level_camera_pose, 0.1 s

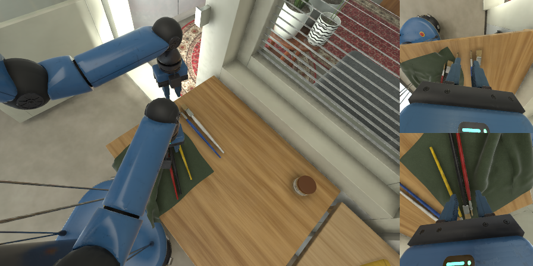R -45 623 239, 0 100 1, -96 1 -28, 42. L -41 571 422, 3 100 -6, 91 0 42, 28. Base. Camera 679, 9 90 43, 100 -9 0
R489656310500600501404501472042 L490643355503600494591500542028 B500500500

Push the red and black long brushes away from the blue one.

hold
